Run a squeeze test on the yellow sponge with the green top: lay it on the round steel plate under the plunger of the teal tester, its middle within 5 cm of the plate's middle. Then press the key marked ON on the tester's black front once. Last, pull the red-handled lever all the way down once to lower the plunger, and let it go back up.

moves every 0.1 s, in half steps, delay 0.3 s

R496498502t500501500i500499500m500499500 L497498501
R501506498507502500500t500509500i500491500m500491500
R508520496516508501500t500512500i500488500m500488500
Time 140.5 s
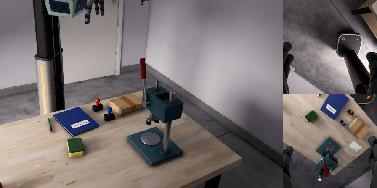C529 R457585557500600500522500598126t500425646i512574647m488574647e381547561 L515609761500600500478500402126t500575645i512426647m488426647e451516796

R517538492528514502500t500511500i500489500m500489500
R526556486540520501500t500503500i500501500m500501500 L499500502
R530574481550526500500t500505502i500496501m500496501
R532586481559532499500t500498499i500497499m500497499
R528590480561534496500t500501499i500497499m500497499
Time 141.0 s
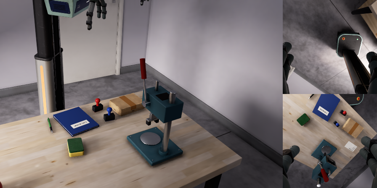C529 R460591557499599516529485595107t500437646i512561647m488561647e383549559 L514609761500600500478500402126t500575645i512426647m488426647e451516795

R522584481556536492500t500502499i500498499m500498499
R517578485550534490500t500510501i500494501m500494501
R511566488542532492500t500502500i500499500m500499500
R507560490534530492500t500499500
R506558492536530490500e498536496
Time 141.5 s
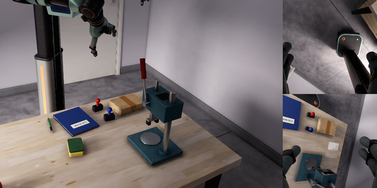C529 R469613552515576563552440561102t500439646i512559647m488559647e390564555 L515609761500600500478500402126t500575645i512426647m488426647e451516796

R504570491542540488500e488554499
R500582486546550485500i500501500m500501500e471582504
R495576487541548486500e471564507
R491558489532542488500
R488546492526538491500
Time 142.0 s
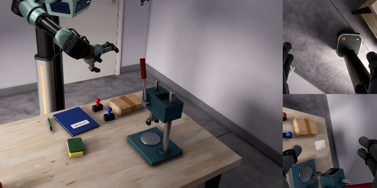C529 R472631549545546577557419515100t500440646i512558647m488558647e390576554 L515609761500600500478500402126t500575645i512426647m488426647e451516796

R487552494528542490500
R482564490537554489500
R476570489541566486500
R467568485540570491500
R463566487539570495500
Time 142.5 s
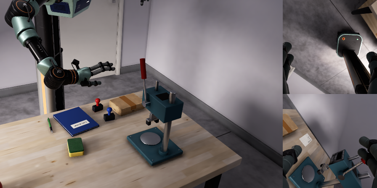C529 R470649545581513557541418461101t500440646i512559647m488559647e379594557 L515609761500600500478500402126t500575645i512426647m488426647e451516796

R463562487538568497500
R462560489539570500500
R462556489540568501500
R462556489541566504500
R460552487541564504500
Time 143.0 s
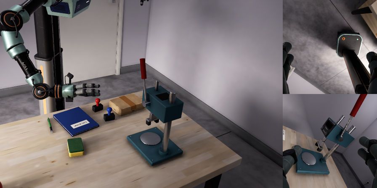C529 R461667539600498497496440420101t500440646i512559647m488559647e363605567 L514609761500600500478500402126t500575645i512426647m488426647e451516795

R459552489543562505500
R459556489545562504500
R462556489545560504500
R462556489545558504500
R463558490544558506500
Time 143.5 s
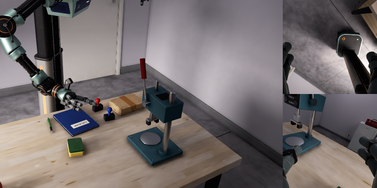C529 R450683534581513443448472419101t500440646i512559647m488559647e353614579 L515609761500600500478500402126t500575645i512426647m488426647e451516795

R465560491543556508500
R468562490542554506500
R473560489537548506500
R481550489530538506500
R488538489521524505500
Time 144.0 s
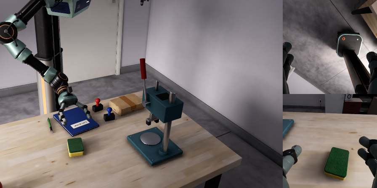C529 R441700531543544421413496451101t500440646i512559647m488559647e354624586 L515609761500600500478500402126t500575645i512426647m488426647e451516795

R491524492512514503500
R495510497
hold
hold
hold
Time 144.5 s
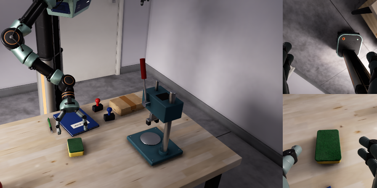C529 R437710529525559423405500469101t500440646i512559647m488559647e359629587 L515609761500600500478500402126t500575645i512426647m488426647e451516795

hold
hold
R497496501
hold
R497496501
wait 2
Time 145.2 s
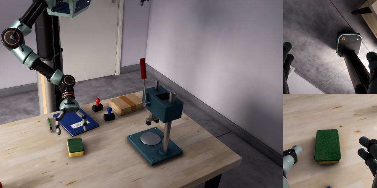C529 R437709529525559423405500469101t500440646i512559647m488559647e359629587 L515609761500600500478500402126t500575645i512426647m488426647e451516795

R505510496
R510524492
R515536486
R515540481501502498500t500504500i500496500m500496500
R513542480t500512500i500488500m500488500
R512542479500500500500
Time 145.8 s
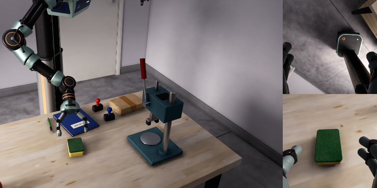C529 R438712527525559423405500469101t500440646i512559647m488559647e361632589 L515609761500600500478500402126t500575645i512426647m488426647e451516795

R507532483t500508499i500488500m500488500
R503520488t500504499i500488500m500488500
R499510494t500504500i500488500m500488500
R498502499t500505500i500495500m500495500
Rt500508500i500495500m500495500
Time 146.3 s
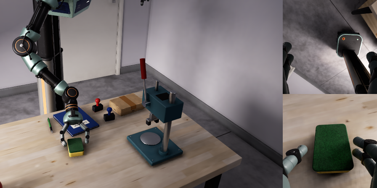C529 R442723522524559423405500470078t500451646i512547647m488547647e370640594 L515609761500600500478500402126t500575645i512426647m488426647e451516795

Rt500509500i500496500m500496500
Rt500501500i500498500m500498500
Rt500505499i500494499m500493499
Rt500510498i500490498m500490498
R499496502t500512498i500490498m500489498
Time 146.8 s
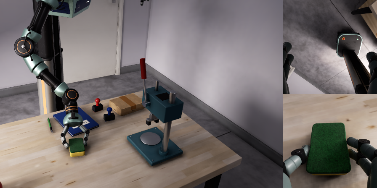C529 R442724521524559423405500470059t500460646i512536647m488537647e372641594 L515609761500600500478500402126t500575645i512426647m488426647e451516795

R499484502t500511499i500491499m500490499
R498470503
R496456507t500505500
R493450510i500497500m500495500
R494456513t500502500m500496500
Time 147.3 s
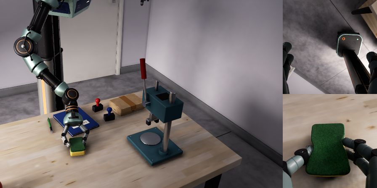C529 R443723521524559423405500470047t500466645i512529645m488530646e371640593 L515609761500600500478500402126t500575645i512426647m488426647e451516795

R495468511t500502500i500499501m500497500
R496484507t500502500
Rt500502500i500499500m500497500
R499498502t500502500
Rt500502500
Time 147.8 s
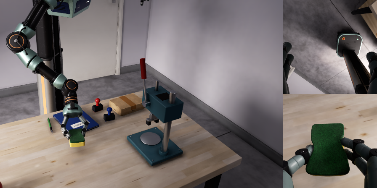C529 R442712524525559423405500470046t500465645i512527646m488529647e364633588 L514609761500600500478500402126t500575645i512426647m488426647e451516795

Ri500499500
Rt500502500m500497500
R506498502m500497499
R523498506
R547496510498502499500
R569494516
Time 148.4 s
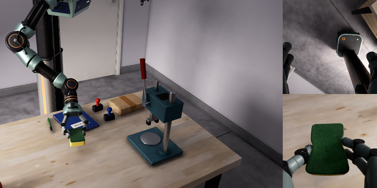C529 R442712524524559423405500470049t500463646i512529647m488530647e364633588 L515609761500600500478500402126t500575645i512426647m488426647e451516795

R587494521
R604492525498502499500
R613488529499502502500
R618486529
R615488530499498504500
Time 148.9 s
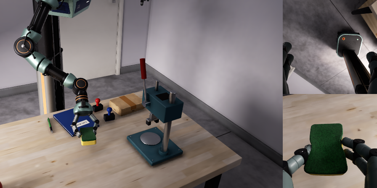C529 R456711527524558422404500471049t500463646i512529647m488530647e374642593 L515609761500600500478500402126t500575645i512426647m488426647e451516795

R614488531501494506500
R616492533502488504500
R611502532502482504500
R610510531503474502500
R609514528505466496500
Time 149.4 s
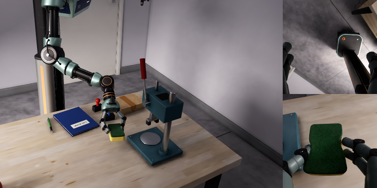C529 R488709534523559422405497470049t500463646i512529647m488530647e402652605 L515609761500600500478500402126t500575645i512426647m488426647e451516796

R599514519503464492500
R579510508501468491500
R556510497500476493500
R528518487
R509520487t500501500i500501500m500499500
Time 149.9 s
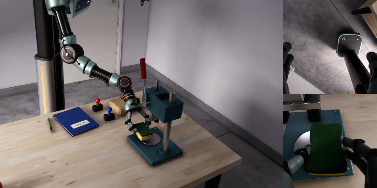C529 R520712542543560432416498445049t500463646i512529647m488530647e427648609 L515609762500600500478500402126t500575645i512426647m488426647e451516796

R502516494t500496499i500508500m500506500
R498510499t500491500i500516500m500514500
Rt500490499i500516499m500515499
Rt500492499i500512499m500513499
Rt500496500m500506500
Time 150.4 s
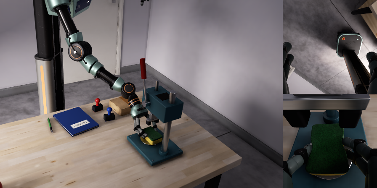C529 R527716540549559436421500439057t500460646i512533647m488534647e434644607 L515609761500600500478500402126t500575645i512426647m488426647e451516796

hold
Ri500501500
hold
R496496502
R491492506
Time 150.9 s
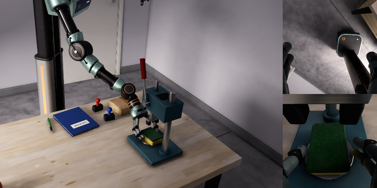C529 R527717540549559436421500439080t500451646i512548646m488548647e434644607 L515609761500600500478500402126t500575645i512426647m488426647e451516796

R484488516
R479480524
R472474534
R464468543
R462458545493504496500t500502500i500498501m500499500
R472446537483514489500t500506500i500495501m500496500
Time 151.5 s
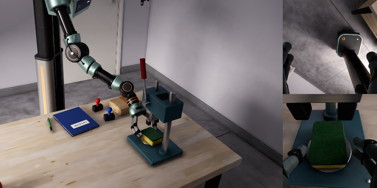C529 R524715543549559436421500439080t500451646i512548646m488548647e428648609 L515609761500600500478500402126t500575645i512426647m488426647e451516796

R482438526472522481500t500501500i500498500m500499500
R490432518465526474500t500505500i500496500m500496500
R493428514459528467500t500499500i500499500m500499500
R492424512455526462500i500501500m500500499
R492426512458520462500m500501500
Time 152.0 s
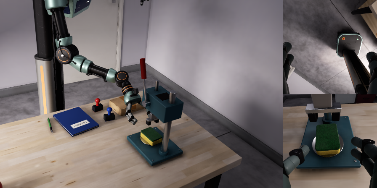C529 R516700553546544423414500448074t500454646i512545647m488546647e415654620 L514609762500600500478500402126t500575645i512426647m488426647e451516796

R492430509461514464500
R494442505468510469500
R496458502475506476500
R497472498486502485500
hold
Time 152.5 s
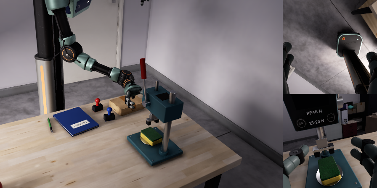C529 R514682556538503407408512463074t500454646i512545647m488545647e419655627 L515609762500600500478500402126t500575645i512426647m488426647e451516796

R497496498498500499500
hold
hold
hold
hold
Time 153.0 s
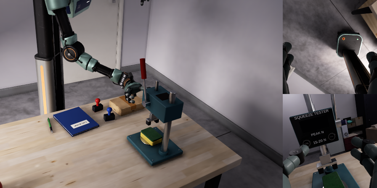C529 R514676556535488407409518463074t500454646i512545647m488546647e421654627 L515609762500600500478500402126t500575645i512426647m488426647e451516796

R498500499
R497500498
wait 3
R504498491
R512496482
R513496480
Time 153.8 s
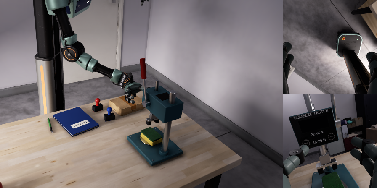C529 R514676556535488407409518463074t500454646i512545647m488546647e421654627 L515609762500600500478500402126t500575645i512426647m488426647e451516796

R511498481
R508498484
R507496486
R505498486
R503498488
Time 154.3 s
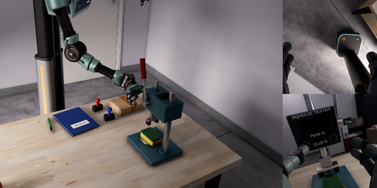C529 R517676551535487407409518463074t500454646i512545647m488546647e425652624 L515609762500600500478500402126t500575645i512426647m488426647e451516796

R502498489500502500500
Rt500499500
hold
R502498489
R500498493
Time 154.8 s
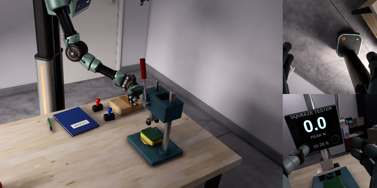C529 R518675550535487407409518463074t500454646i512545647m488546647e427652623 L514609762500600500478500402126t500575645i512426647m488426647e451516796

R494500505t500498500
R485500519500502500500t500504500i500496500m500496500
R475498534497498498500t500512500i500488500m500488500
R465492537489490495500
R459476511477474491500t500506500i500494500m500494500
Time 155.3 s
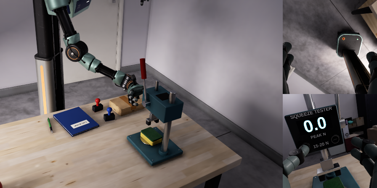C529 R518676551535487407409518463074t500454645i512545647m488546647e426652623 L515609762500600500478500402126t500575645i512426647m488426647e451516795

R458460476463458490500t500507499i500495499m500495499
R459450450458446491500t500503500i500497500m500496500
R463448441460440495500t500507499i500494499m500494499
R466446440464438500500t500514497i500488498m500488498
R471444446469438506500t500503500i500498500m500498500
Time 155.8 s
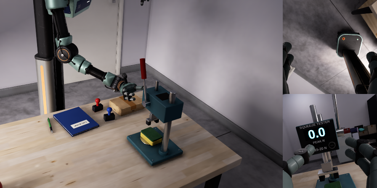C529 R510671554550471418418515444052t500465645i512534647m488535647e410655622 L515609762500600500478500402126t500575645i512426647m488426647e451517796

R473438450471436511500t500496501i500503501m500502501
R474434453474438516500t500492502m500505501
R477430455477440523500
R479426459478440529500i500501500
R483422464481442535500
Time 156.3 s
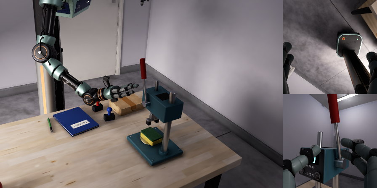C529 R502655541584454472463489408038t500473644i512528646m488528646e391645591 L515609761500600500478500402126t500575645i512426647m488426647e451516796

R490420472485448540500
R506434487488462535500t500504499i500497499m500497499
R522452503492476526500t500503500i500497500m500497500
R540472515495488514500t500505499i500496499m500496499
R548488523t500502501i500498501m500498501
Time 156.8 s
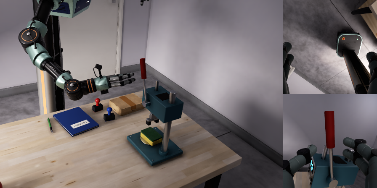C529 R498637531594481528522470407045t500468645i512531647m488531646e388619566 L515609761500600500478500402126t500575645i512426647m488426647e451516796

R545494523t500509500i500490500m500490500
R534494518t500511501i500489501m500489501
R517496511t500511500i500488500m500488500
Rt500507498i500495499m500495499
Rt500514493i500491496m500491496
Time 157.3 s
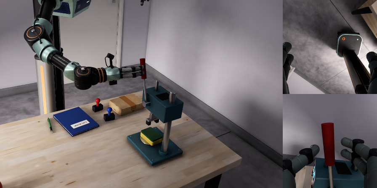C529 R508631535592494539536470412035t500474645i512526647m488526646e397618564 L515609761500600500478500402126t500575645i512426647m488426647e451516796

Rt500512494i500493496m500493496
R497498501498500499500t500513494i500491496m500491496
R490502508492500494500t500517492i500489495m500489495
R483506518484500492500t500520490i500486494m500486494
R474514531474500485500t500520490i500485494
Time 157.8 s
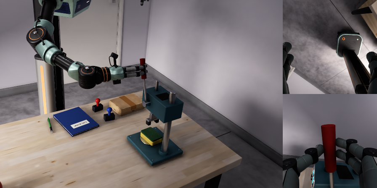C529 R511630536592494539536470412017t500482645i512516646m488517646e398619565 L515609761500600500478500402126t500575645i512426647m488426647e451516796

R467524541467500478500t500522490i500483494m500483494
R462538549457500471500i500483493
R460550552449500468500
R461562551446500466500
R464570546444500465500
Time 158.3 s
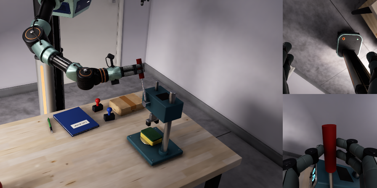C529 R507634542591491540531451419016t500483644i512517645m488516645e392619565 L515609761500600500478500402126t500575645i512426647m488426647e451516796

R470578537444500465500
R474582531443500466500t500520490i500483493
R481578521448500470500
R487568513456498472500
R491552506467498480500
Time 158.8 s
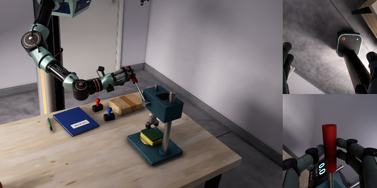C529 R499650555587484546509412453016t500484644i512517646m488517646e390628573 L515609762500600500478500402126t500575645i512426647m488426647e451516796

R493538503477500487500t500519491m500484493
R494526501484500492500
R496518499489500495500
R496512499494500498500
Ri500481493m500482493
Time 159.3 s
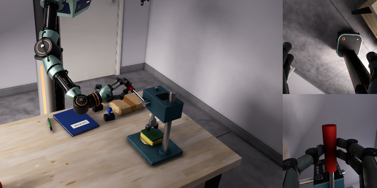C529 R497665558583482552487402486016t500484644i512517646m488517646e402636579 L515609761500600500478500402126t500575645i512426647m488426647e451516796

hold
hold
R494500498504500505500
R494490498510500510500
R495470497522500515500
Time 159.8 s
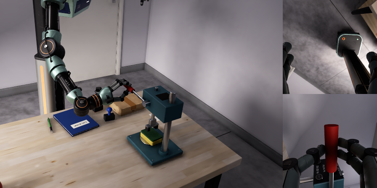C529 R497666558583482553484402491016t500485644i512519646m488518646e405636579 L514609762500600500478500402126t500575645i512426647m488426647e451516796

R497448493531502521500
R503428485545502530500
R510414475557500537500
R519412462562500540500
R524418454564500541500t500518492 L498498499
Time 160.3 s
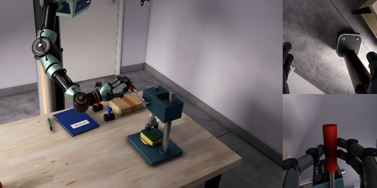C529 R497660558585483550494403477016t500484644i512518646m488517646e396634577 L515609762500600500478500402126t500575645i512426647m488426647e451516796

R529428447562500540500
R532438442559500538500
R531450444551500532500
R527464450542502526500t500514494i500488495m500488495
R518476464533502520500t500505499i500496499m500496499
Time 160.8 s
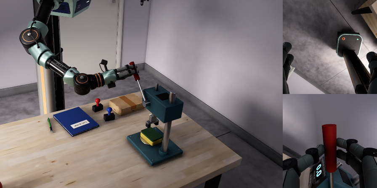C529 R504637547590489542527438427016t500484645i512517646m488517646e391620566 L515609762500600500478500402126t500575645i512426647m488426647e451516796

R511486476521500512500t500499500i500501500m500501500
R503492488511500505500t500498500i500502500m500502500
Rt500497500i500503500m500503500
Rt500497499i500504500m500504500
Rt500487499i500512500m500512500
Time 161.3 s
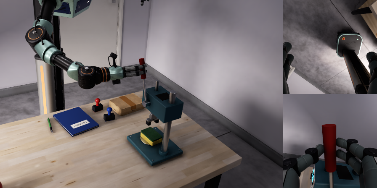C529 R511631536592494539535467413018t500482645i512518646m488518646e398619565 L515609761500600500478500402126t500575645i512426647m488426647e451516796

Rt500480500i500519500m500520500
Rt500477500i500522500m500523500
R499496504
R500496507t500492500m500509500
R498496506i500504500
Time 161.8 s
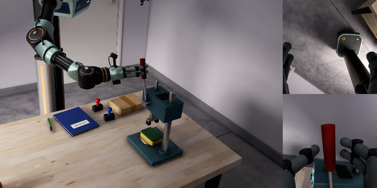C529 R511631536592494539536469412043t500469645i512529646m488529646e398619565 L514609761500600500478500402126t500575645i512426647m488426647e451516796

hold
hold
hold
R486498495
R469498489502500501500
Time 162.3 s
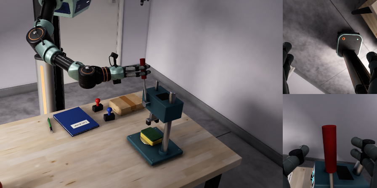C529 R511630536592494539536469412074t500454645i512545646m488545646e398619565 L515609761500600500478500402126t500575645i512426647m488426647e451516796

R452500482
R438502477499500502500
R431508470493498510500
R428516463488496518500
R435518463484496523500
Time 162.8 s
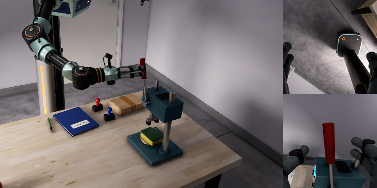C529 R502631532592495539536470412074t500454645i512545646m488545646e392614563 L515609761500600500478500402126t500575645i512426647m488426647e451516796

R444516469486496524500
R459512479490498518500
R470508487492498512500
R485502494496498507500
hold
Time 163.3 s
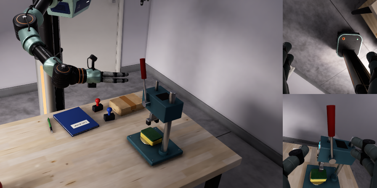C529 R487636524590515541544468416074t500454645i512545646m488545646e386603559 L514609761500600500478500402126t500575645i512426647m488426647e451516796

hold
hold
hold
hold
hold
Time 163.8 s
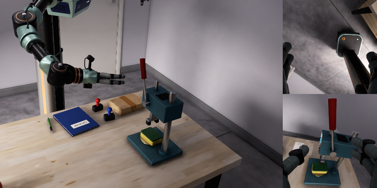C529 R485637522589520541546467417074t500454645i512545646m488545646e386600558 L515609761500600500478500402126t500575645i512426647m488426647e451516796

hold
R498498503
hold
hold
hold
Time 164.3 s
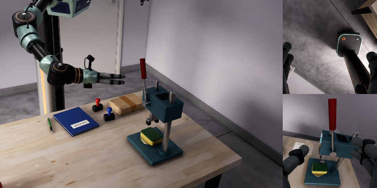C529 R485637522589520541546467417074t500454645i512545646m488545646e386601558 L515609761500600500478500402126t500575645i512426647m488426647e451516796

done
